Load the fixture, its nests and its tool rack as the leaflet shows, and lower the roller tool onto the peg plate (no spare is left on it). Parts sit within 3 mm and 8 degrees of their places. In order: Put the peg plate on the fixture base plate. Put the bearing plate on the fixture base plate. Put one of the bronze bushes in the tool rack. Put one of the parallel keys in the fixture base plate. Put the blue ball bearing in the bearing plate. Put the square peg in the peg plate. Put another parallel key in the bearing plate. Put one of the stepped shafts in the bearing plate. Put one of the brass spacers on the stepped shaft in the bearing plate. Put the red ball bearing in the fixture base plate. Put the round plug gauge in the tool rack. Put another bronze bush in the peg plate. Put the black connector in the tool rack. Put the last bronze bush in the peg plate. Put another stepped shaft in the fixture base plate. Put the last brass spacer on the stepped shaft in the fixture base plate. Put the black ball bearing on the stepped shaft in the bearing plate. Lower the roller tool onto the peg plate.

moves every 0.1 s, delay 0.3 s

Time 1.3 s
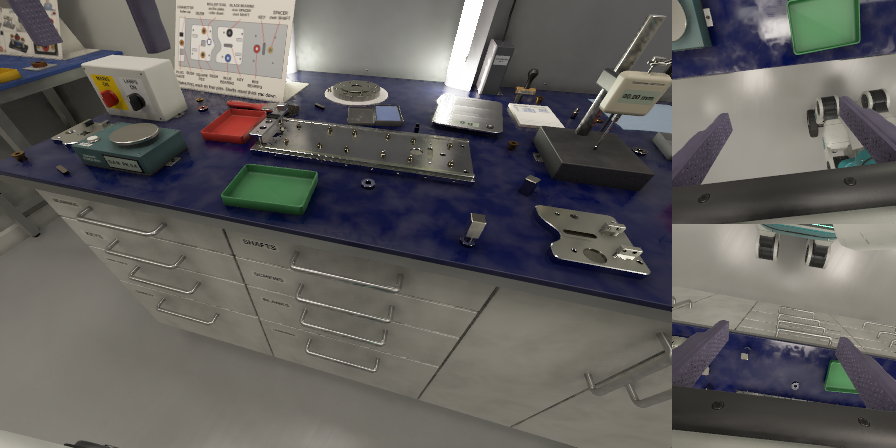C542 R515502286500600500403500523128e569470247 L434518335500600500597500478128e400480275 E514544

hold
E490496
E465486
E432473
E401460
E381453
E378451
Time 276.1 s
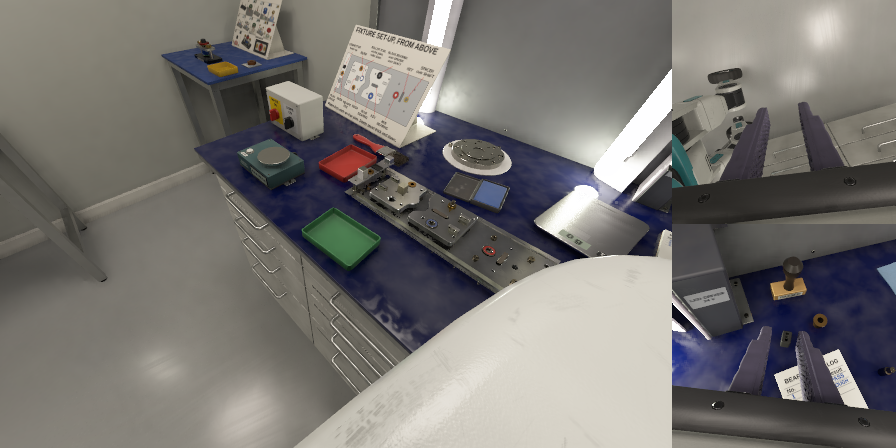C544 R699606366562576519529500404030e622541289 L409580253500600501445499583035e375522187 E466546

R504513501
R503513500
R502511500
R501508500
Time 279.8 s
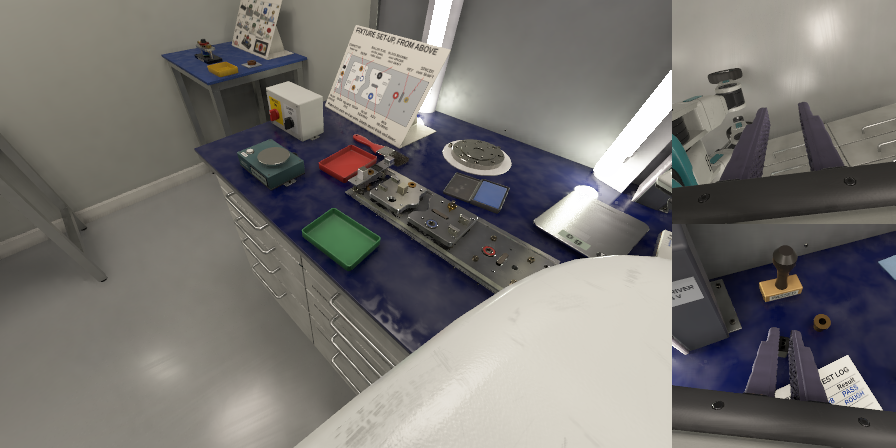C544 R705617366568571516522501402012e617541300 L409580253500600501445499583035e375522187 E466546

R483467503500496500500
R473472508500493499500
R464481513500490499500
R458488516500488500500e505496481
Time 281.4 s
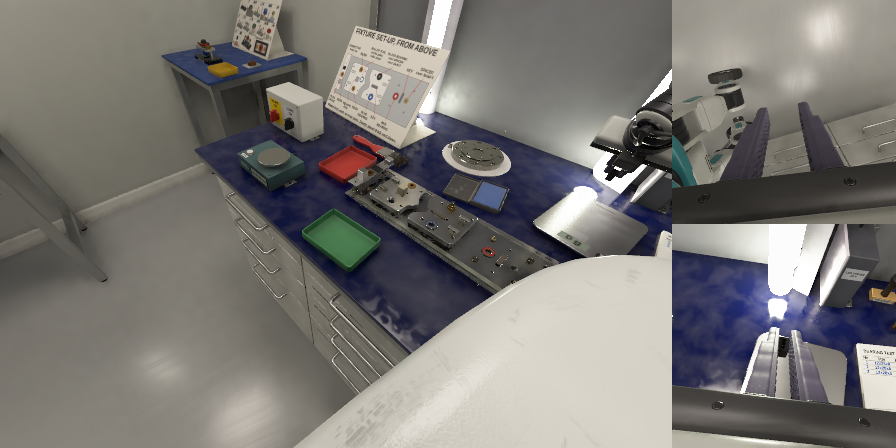C544 R650591383551571549570500428012e626534276 L409581253500600500445499583035e375523187 E466546

R456499517500485501500
R454500516500484501500
R454500513500483500500
R454501510500483500500
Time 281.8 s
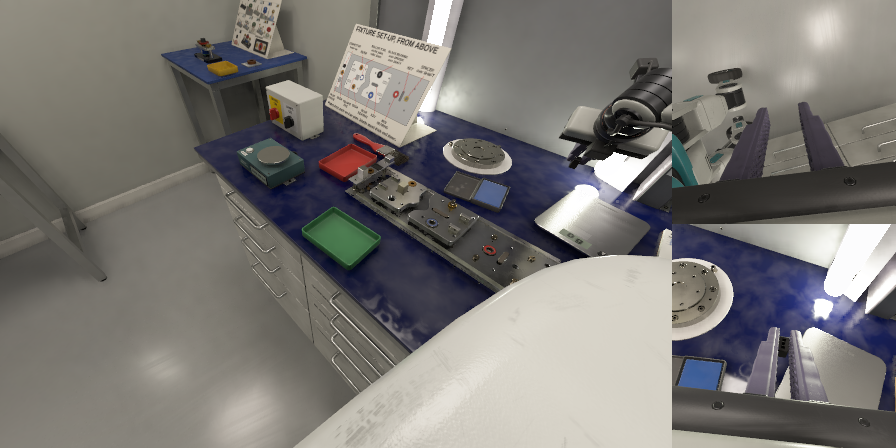C544 R630588390538571559583501445012e625533278 L409580253500600501445499583035e375522187 E466546

R456501509500484500500
R458500510500484500500e498504509
R458500511500483501500e497505510
R458501511500483501500
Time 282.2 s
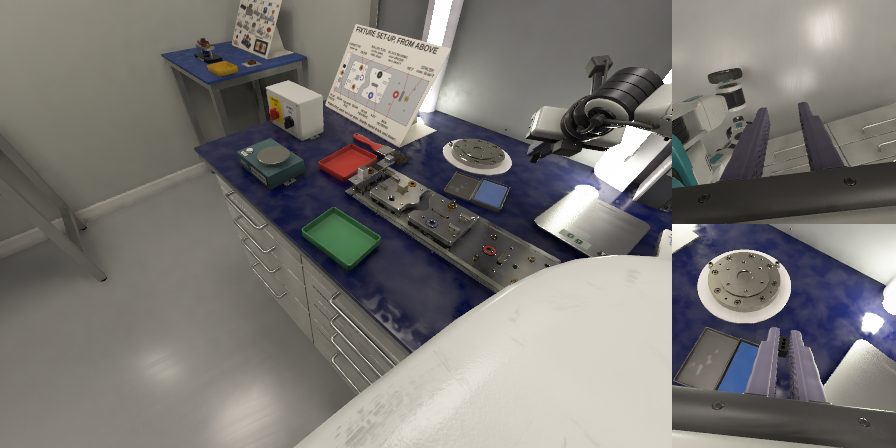C544 R610588395522571567595501467012e624533282 L409580253500600501445499583035e375522187 E466546

R458502511500483500500
R458500510500483500500
R459501509500484501500
R460501509501484501500
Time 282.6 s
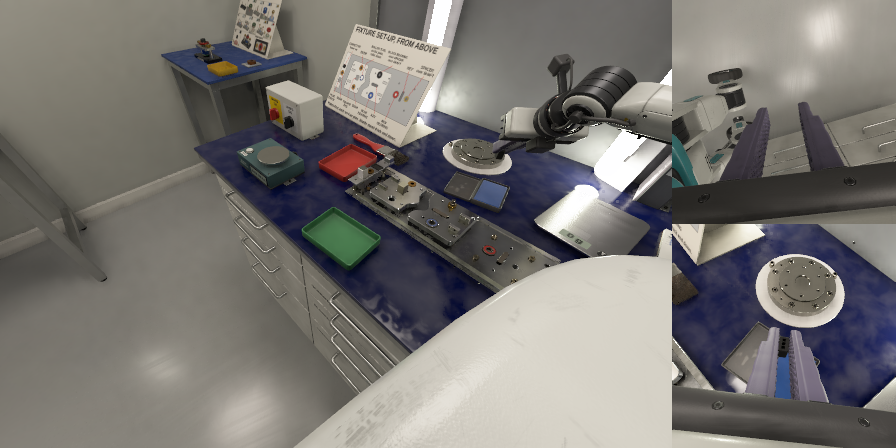C544 R591588400505571570600501492012e623534287 L409580253500600501445499583035e375522187 E466546

R460502509501483500500
R459502509500483500500
R457501510500484500500
R456501508500484500500
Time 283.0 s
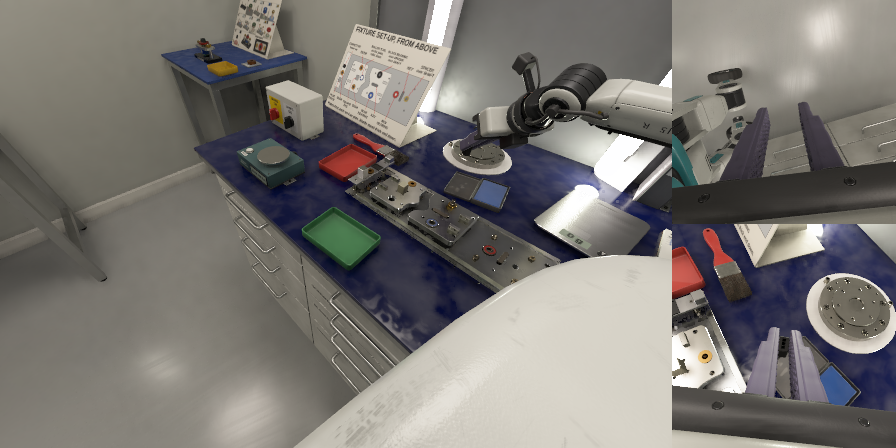C544 R573588404487571569598501517012e620535293 L409580253500600501445499583035e375522187 E466546

R455501506500484500500
R457501507500483500500
R459502508500483500500
R459505508500485501500
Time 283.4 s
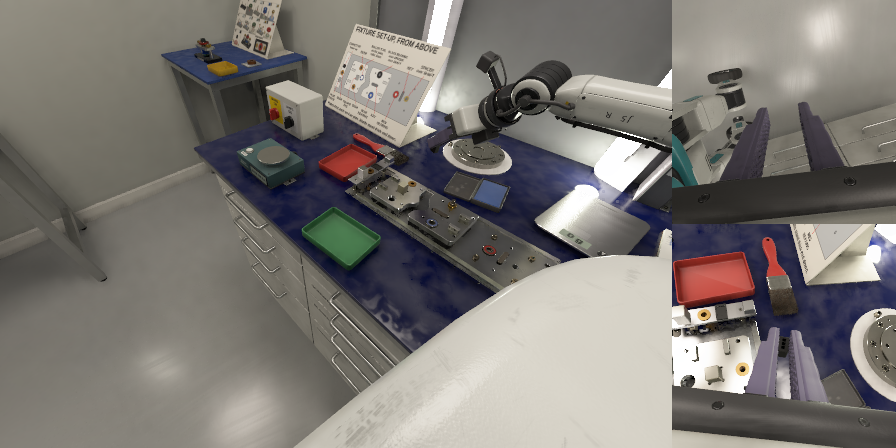C544 R554589408470571564591501542012e615536302 L409580253500600501445499583035e375522187 E466546

R459508508501487501500
R467513508501491500500e482502520
R477517508
R485515507
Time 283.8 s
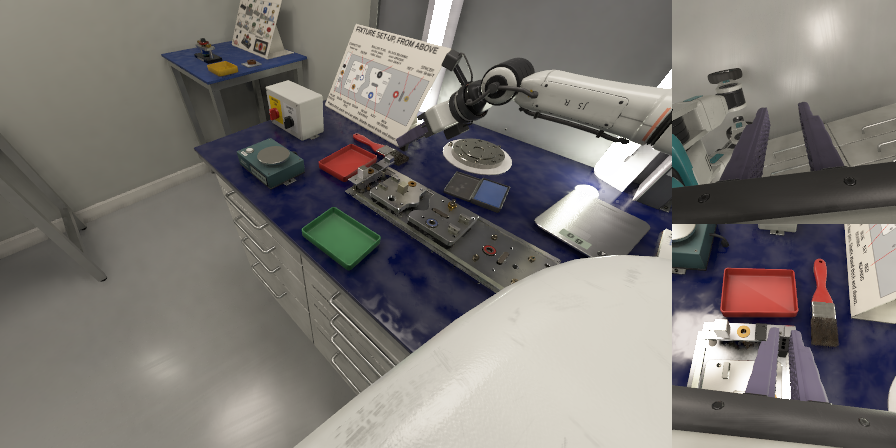C544 R535590411455571554578502563012e608538313 L409580253500600501445499583035e375522187 E466546

R490512505500500500500
R495506503
hold
hold
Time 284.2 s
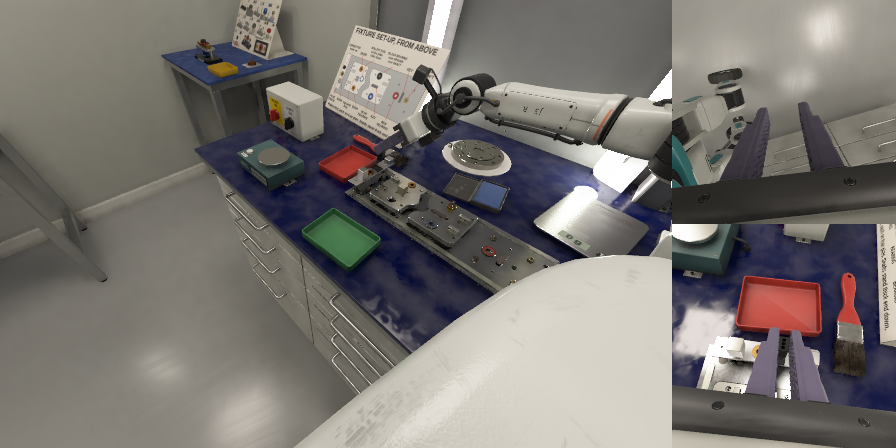C544 R523598414451571551573501569012e600541320 L409581253500600501445499583035e375523187 E466546

hold
hold
hold
R501501500
R501503501
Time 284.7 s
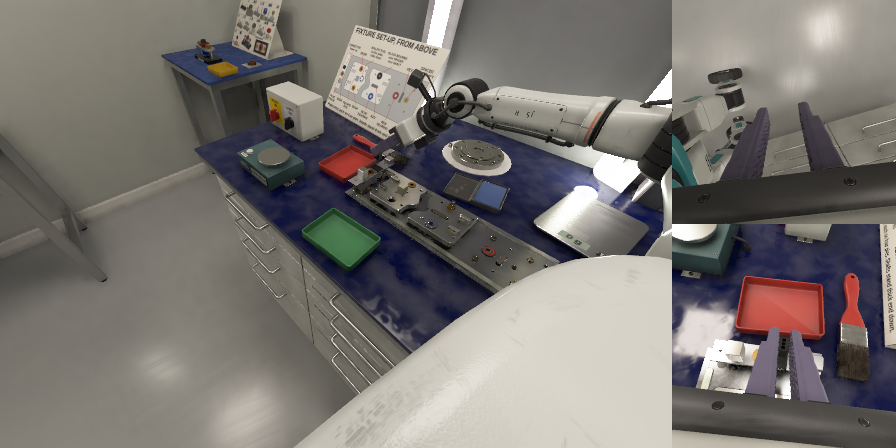C544 R522599415451571551572501569012e599541321 L409581253500600501445499583035e375522187 E466546

R500504501
R499505500
R499506500
R500506500
R500506500
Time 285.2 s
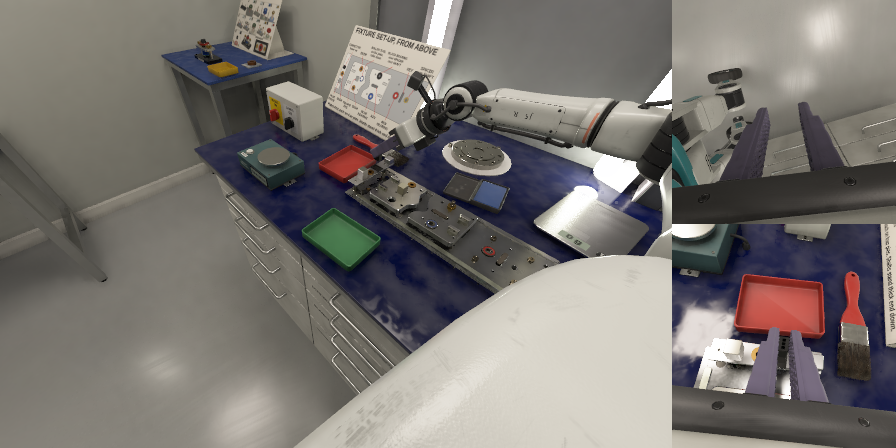C544 R522600415451571551572501569012e599542321 L409581253500600501445499583035e375522187 E466546

R500506500
R500505500
R501504500
R501503500
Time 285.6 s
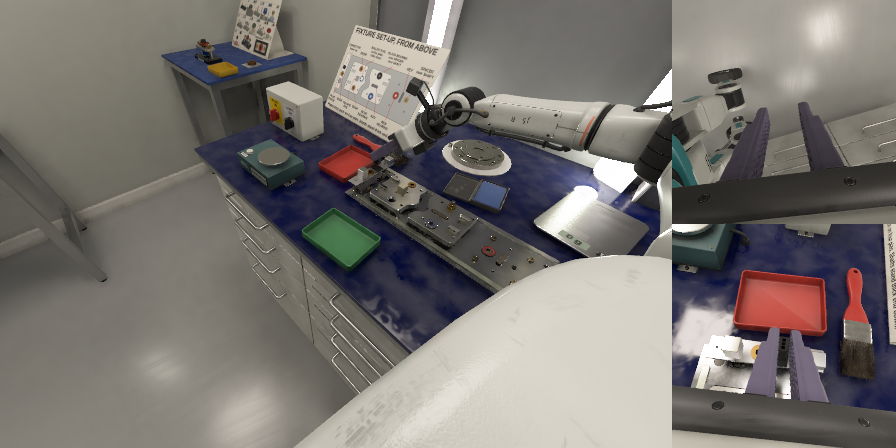C544 R522603415451571551572501569012e599542321 L409581253500600501445499583035e375522187 E466546

hold
hold
hold
hold
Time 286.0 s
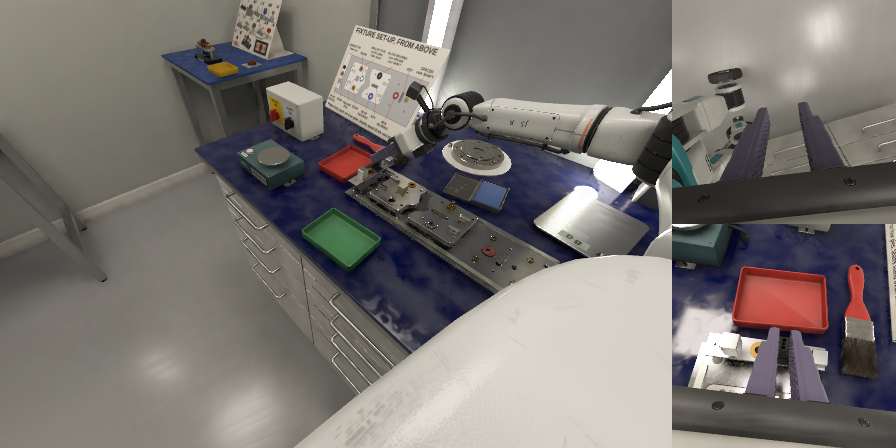C544 R522605415451571551572501569012e599543321 L409581253500600501445499583035e375522187 E466546

hold
R500501500
hold
R500501500
R500502500
hold
R500501500
hold
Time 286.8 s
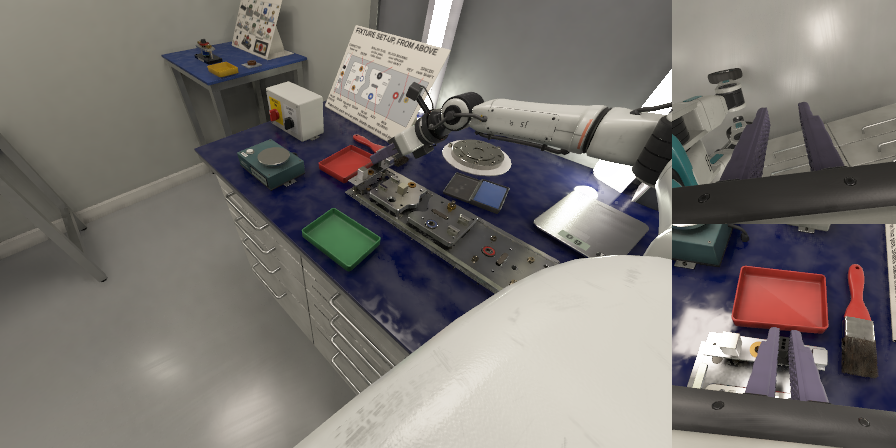C544 R522605415451571551572501569012e599543321 L409581253500600501445499583035e375522187 E466546

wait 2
R499501500
hold
R500501500
R500501500
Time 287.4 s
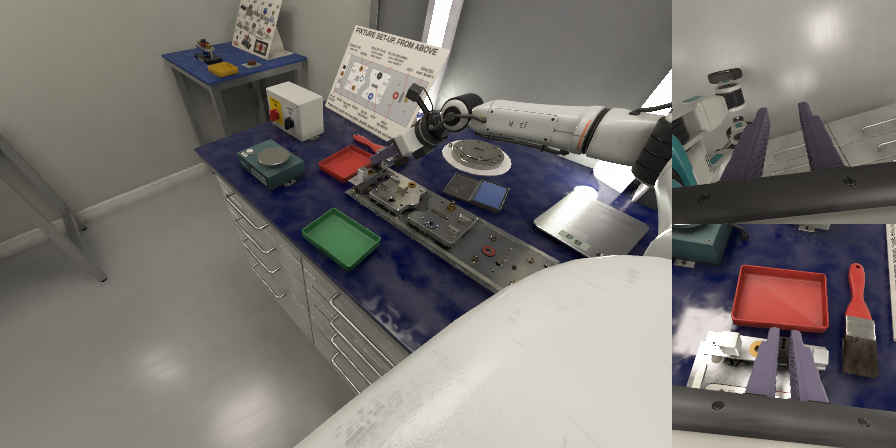C544 R522606415451571551572501569012e599543321 L409581253500600501445499583035e375522187 E466546

R500501500500501500500
hold
hold
R500500500
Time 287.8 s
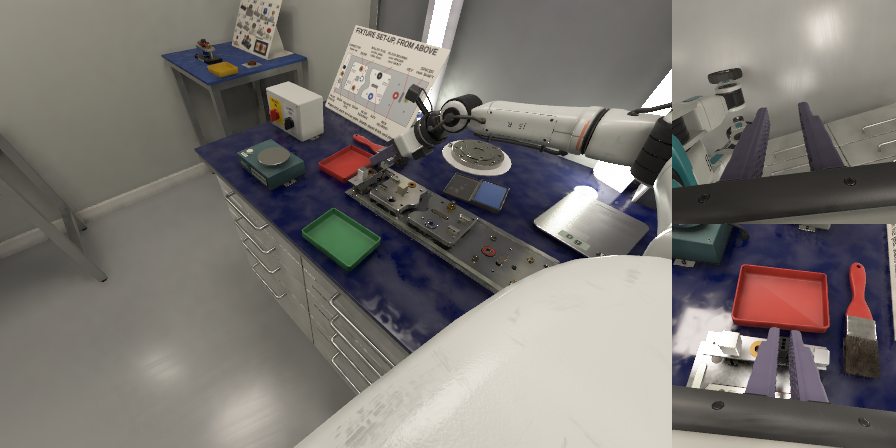C544 R522606415451571551573501569012e598543321 L409581253500600501445499583035e375522187 E466546

R500501501
hold
R500502500
R500502500
R500502501
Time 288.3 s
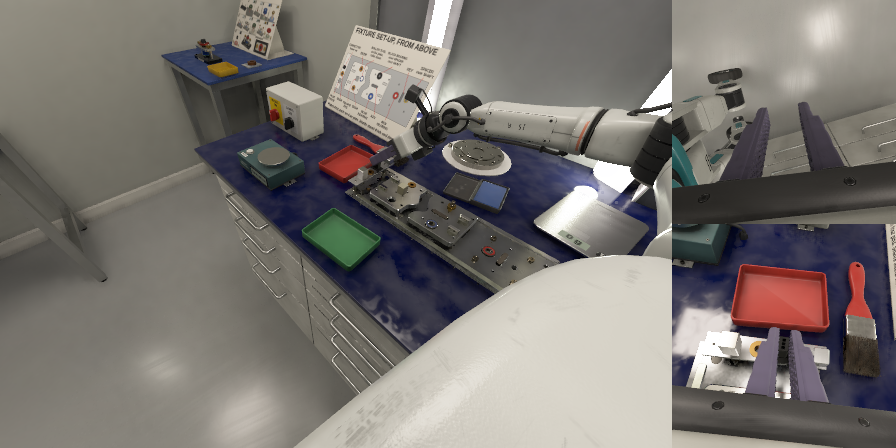C544 R522607415451571551573501568012e598543321 L409581253500600501445499583035e375522187 E466546

R500502501
R500503501
hold
hold
